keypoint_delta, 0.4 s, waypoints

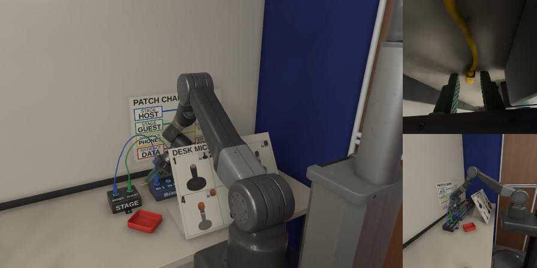R -230 615 1065, -66 69 -29, 40 0 -92, 27. Base. Camera 631, 0 34 94, 100 -1 0

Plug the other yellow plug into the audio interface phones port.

R500500500510500475488500524 B500500500
